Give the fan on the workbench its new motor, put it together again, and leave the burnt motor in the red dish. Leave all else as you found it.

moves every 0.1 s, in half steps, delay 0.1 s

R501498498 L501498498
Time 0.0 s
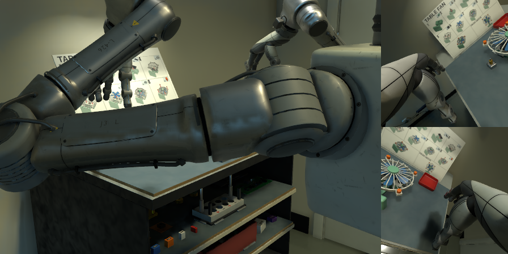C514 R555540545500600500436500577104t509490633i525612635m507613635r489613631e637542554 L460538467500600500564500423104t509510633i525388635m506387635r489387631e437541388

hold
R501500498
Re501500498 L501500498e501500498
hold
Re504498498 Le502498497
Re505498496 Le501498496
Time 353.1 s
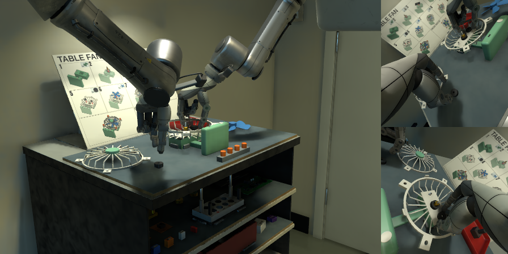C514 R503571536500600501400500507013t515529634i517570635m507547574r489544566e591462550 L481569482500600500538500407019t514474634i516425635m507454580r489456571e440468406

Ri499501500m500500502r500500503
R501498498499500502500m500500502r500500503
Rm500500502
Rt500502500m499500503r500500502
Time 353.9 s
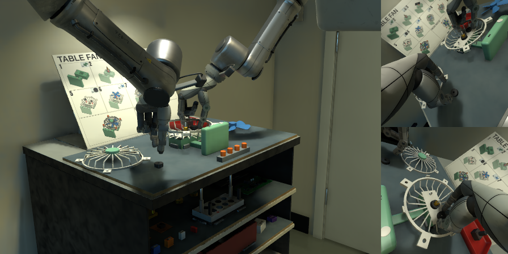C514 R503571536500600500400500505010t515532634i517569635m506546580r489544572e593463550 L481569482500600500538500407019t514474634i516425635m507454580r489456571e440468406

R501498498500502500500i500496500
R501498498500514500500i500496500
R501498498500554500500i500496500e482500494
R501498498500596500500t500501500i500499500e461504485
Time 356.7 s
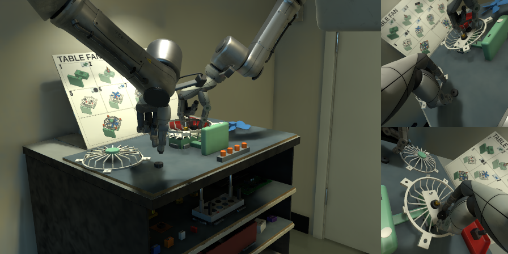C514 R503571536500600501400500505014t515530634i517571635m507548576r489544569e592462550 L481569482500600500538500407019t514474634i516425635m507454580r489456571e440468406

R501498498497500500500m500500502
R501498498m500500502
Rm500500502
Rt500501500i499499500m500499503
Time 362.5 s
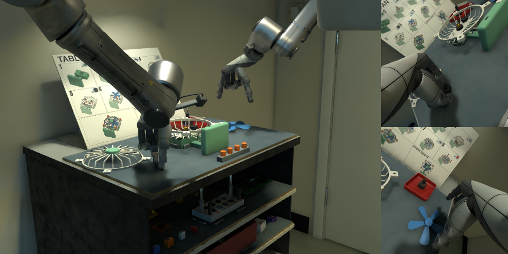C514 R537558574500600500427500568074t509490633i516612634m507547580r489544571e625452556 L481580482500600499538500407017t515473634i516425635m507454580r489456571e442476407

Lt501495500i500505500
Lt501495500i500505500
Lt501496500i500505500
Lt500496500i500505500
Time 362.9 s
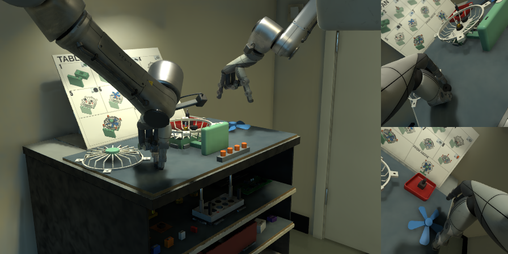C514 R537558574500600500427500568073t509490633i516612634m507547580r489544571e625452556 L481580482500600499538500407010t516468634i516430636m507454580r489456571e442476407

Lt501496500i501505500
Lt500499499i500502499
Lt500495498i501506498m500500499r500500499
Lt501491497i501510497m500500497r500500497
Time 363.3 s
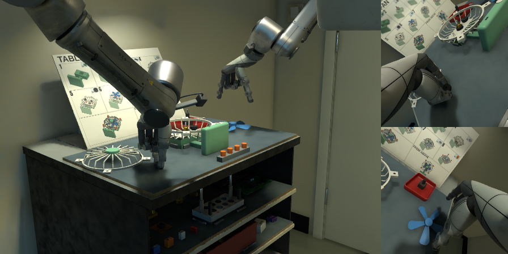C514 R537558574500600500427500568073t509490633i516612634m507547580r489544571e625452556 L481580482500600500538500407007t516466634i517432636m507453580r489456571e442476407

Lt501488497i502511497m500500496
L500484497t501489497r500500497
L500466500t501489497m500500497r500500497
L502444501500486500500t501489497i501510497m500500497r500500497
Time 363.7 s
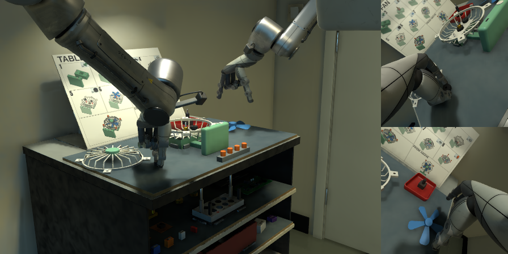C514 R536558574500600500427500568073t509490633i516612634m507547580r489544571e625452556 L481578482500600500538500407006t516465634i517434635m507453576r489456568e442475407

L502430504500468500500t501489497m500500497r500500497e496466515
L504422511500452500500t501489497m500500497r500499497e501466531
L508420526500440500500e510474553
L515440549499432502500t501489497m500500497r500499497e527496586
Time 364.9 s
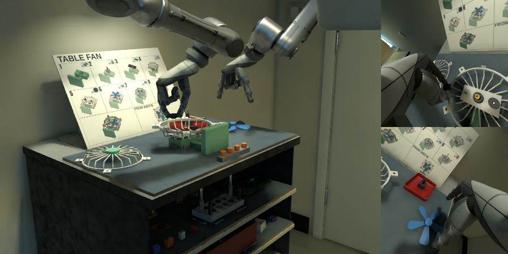C514 R537558574500600500427500568073t509490633i516612634m507547580r489544571e625452556 L490558519500600500599500515006t516465634i517434635m507452568r489454560e467480450

L508536522502474501500
R498496496 L502530504502488501500
hold
hold
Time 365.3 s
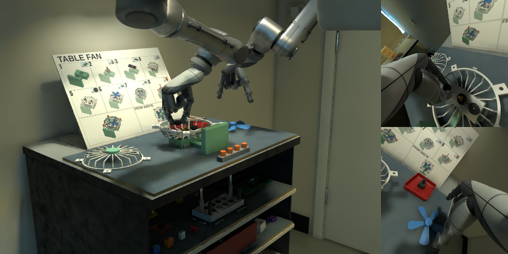C514 R537558574500600500427500568073t509490633i516612634m507547580r489544571e625452556 L492565524500600499595500532006t516465634i517434635m507452568r489454560e479486457

hold
hold
hold
hold
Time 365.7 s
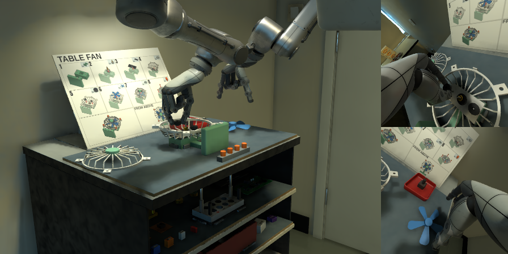C514 R537558574500600500427500568073t509490633i516612634m507547580r489544571e625452556 L492565524500600500595500532006t516465634i517434635m507452568r489454560e479486457

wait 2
L500502497
L501506496
L501508496
L499508494
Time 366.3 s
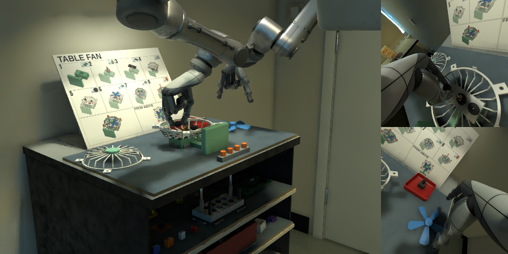C514 R537558574500600500427500568073t509490633i516612634m507547580r489544571e625452556 L492566524500600500595500532006t516465634i517434635m507452568r489454560e479486457

L499510494
L500510497
L501510498
L500508497
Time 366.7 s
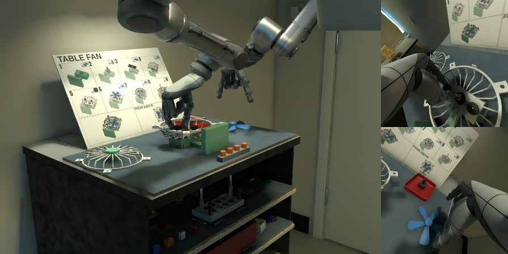C514 R537558574500600500427500568073t509490633i516612634m507547580r489544571e625452556 L492568524500600499595500532006t516465634i517434635m507452568r489454560e480488457

L500508497
L500508497
L501506496
hold
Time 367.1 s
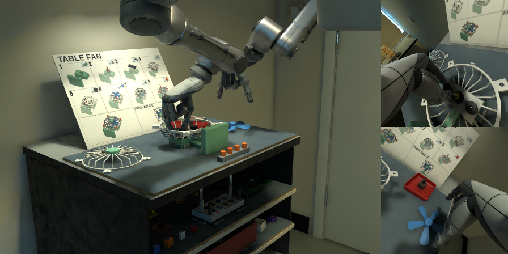C514 R537558574500600500427500568073t509490633i516612634m507547580r489544571e625452556 L492570524500600500595500532006t516465634i517434635m507452568r489454560e481489457

hold
L500498497
L500498497501514498500t502488497i502511497
L498498499501558498500e464476485
L497498500503598500500i502512496
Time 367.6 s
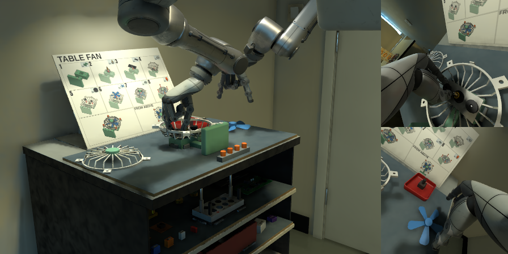C514 R537558574500600500427500568073t509490633i516612634m507547580r489544571e625452556 L492571524500600500597500523006t516465634i517433635m507452568r489454560e480489456

L498498499501616498500t501488497e428450459
L498500499501622498500t502488496m500499500
L500500500501622498500e434448451
L500498500501620498500
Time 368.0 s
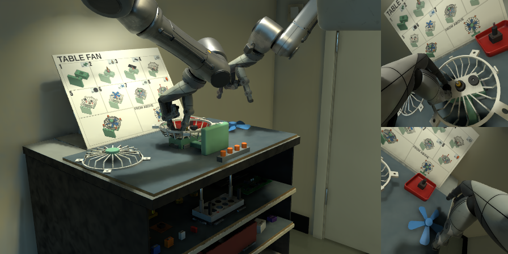C514 R536558574500600500427500568073t509490633i516612634m507547580r489544571e625452556 L492571524500600500582500442007t516466634i517435635m507451568r489454560e466480448

L501498498501620498500e450454454
L501498498501608498500i501509497
L500498497501562496500
L500498497501522496500
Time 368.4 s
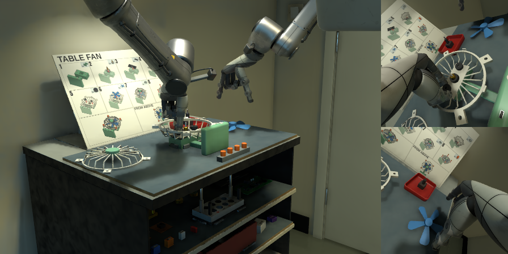C514 R536558574500600500427500568073t509490633i516612634m507547580r489544571e625452556 L492571524499600499516500401007t516466634i517435635m507451568r489454560e455469440

hold
hold
Lt502489497
L501498498500490500500t501495499i501504499
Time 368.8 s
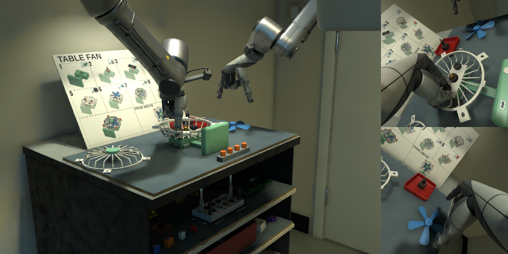C514 R537558574500600500427500568073t509490633i516612634m507547580r489544571e625452556 L492571524500600500512500401007t516466634i517434635m507451568r489454560e454469438

L500498500500450500500t500501500i500499500e515520514
L500498500502406501500e533536533
L501496498502384501500
L502494497500380503500t500499500i500499500e560548554
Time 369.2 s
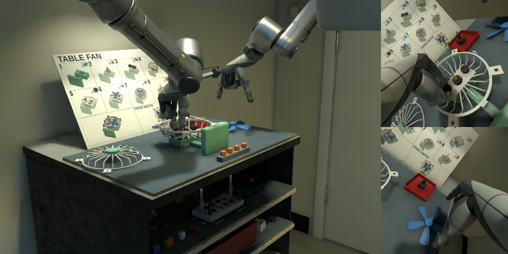C514 R536558574500600500427500568073t509490633i516612634m507547580r489544571e625452556 L492571524501600500555500417011t515469634i517433635m507451568r489454560e457472441

L501494498499378502500t500500499i500498500
L502496497498378503500t500501499e580550560
L501502496498378503500
L502504494498388503500e585548548
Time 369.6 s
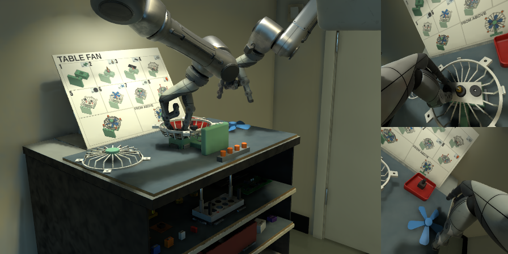C514 R537558574500600500427500568073t509490633i516612634m507547580r489544571e625452556 L492570524501600501600499491012t515470633i517431635m507451568r489454560e470483451

L503502492498428503500i500499500m500502503r500502504
L504498495t500501501i500498500m500501504r500503507
L501498496499496502500m500501508r500503507
Lm500500505r500501506
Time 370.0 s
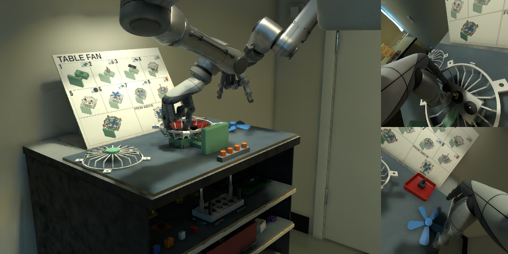C514 R537558574500600500427500568073t509490633i516612634m507547580r489544571e625452556 L492571524500600500594500533013t515470634i517429635m507452571r489456566e480490457

Li499499500
Lm500500502r500499503
hold
Lt501496500i500502500m499500505r500500501
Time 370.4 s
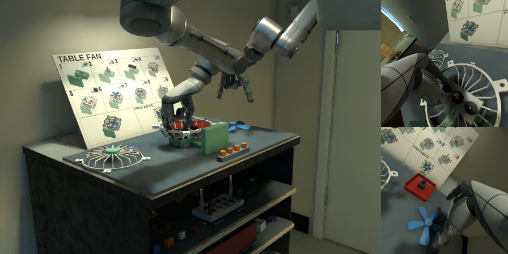C514 R537558574500600500427500568073t509490633i516612634m507547580r489544571e625452556 L492571524500600500594500533014t515471634i516428635m507453576r489456571e481490457

L500498497t501495500i500504500
Lt501495500
Lt500496500i500504500
L500498497500502500500t500501500i500504500
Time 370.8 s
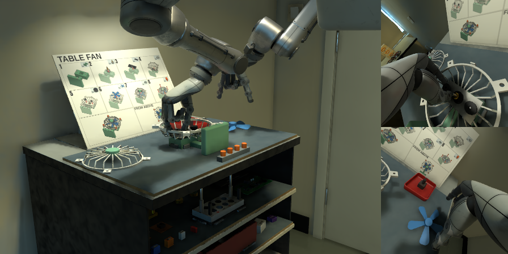C514 R537558574500600500427500568073t509490633i516612634m507547580r489544571e625452556 L492571524500600500595500533008t516467634i516431635m506453580r489457571e481490457

Li501504500
L498498499500528500500t501495499i501504499m500500499
L498498499500574500500t501487497i501510497m500500497r500500497e454472477
L500498497500606500500t502480494i502516494m500500496
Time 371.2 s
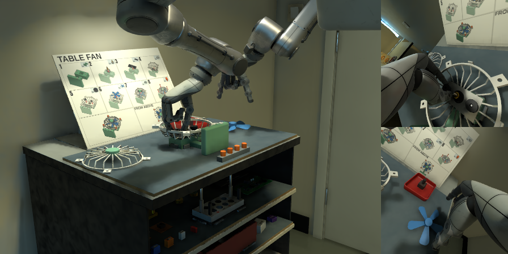C514 R537558574500600500427500568073t509490633i516612634m507547580r489544571e625452556 L492571524500600500598500517007t516466634i517433635m506453580r489457571e479489456

L500498497501618498500t502481494i503517494r500500497e426450455
L500498497501620498500t502480494i503517494m500500497r500500497
L500498497501620498500t502480493m500500497r500500497e434448449
L498498499501620498500t502480493m500500497r500500497
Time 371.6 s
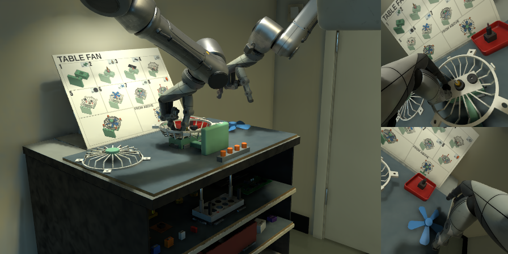C514 R537558574500600500427500568073t509490633i516612634m507547580r489544571e625452556 L492571524499600500578500437006t516465634i517435635m507452576r489457567e465479448

L498498499500620497500t502480493m500500497r500499497e453456456
L498496496501594496500t502480493m500500497r500499497
L498496496502548497500t502479493m500500497r500499497
Lt502480494m500500497
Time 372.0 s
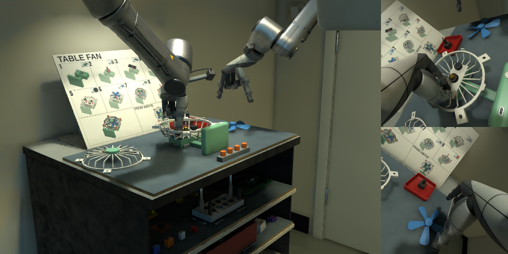C514 R536558574500600500427500568073t509490633i516612634m507547580r489544571e625452556 L492571524499600499515499401006t516465634i517434635m507452572r489456563e455470439

Lt502480494m500500497r500499498
Lt502480494m500499497
L498498499t501486496i502512496m500500499
Lt500496499i500503499m500500501r500500501
L498498499500488500500t500501500i500499500r500501501e507502511
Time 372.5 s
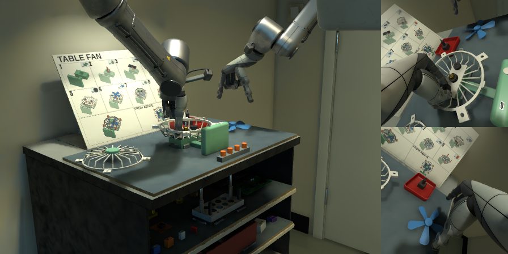C514 R537558574500600500427500568073t509490633i516612634m507547580r489544571e625452556 L492571524500600500513500401006t516466634i517435635m507452568r489455560e454470438

L497498500500446500500e517516518
L497496500500404500500i500499500m500500501e533534533
L501496498500384500500t500499499e549544548
L504494498500380503500t500501499i500496500
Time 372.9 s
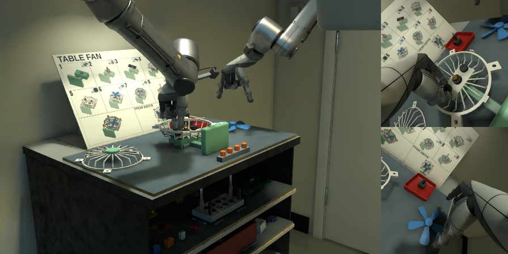C514 R536558574500600500427500568073t509490633i516612634m507547580r489544571e625452556 L491571524501600500548500412011t515469635i517433635m507452570r489455562e457473441

L504494498500380503500e572552558
L504498495499378502500t500500499
L504502495498380503500e587552554
L505504494496392502500
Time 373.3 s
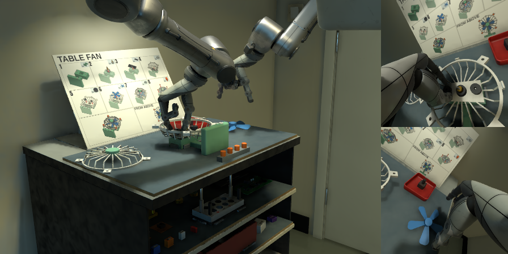C514 R537558574500600500427500568073t509490633i516612634m507547580r489544571e625452556 L491570524501600502598499482014t515471634i517430635m507452570r489455562e470484451

L505502494498434503500i499500500m500500502r500501504
L502500494498476503500i499499500m500499504r500501506
L501498496499496502500m500501507r500501506
Lr500500505
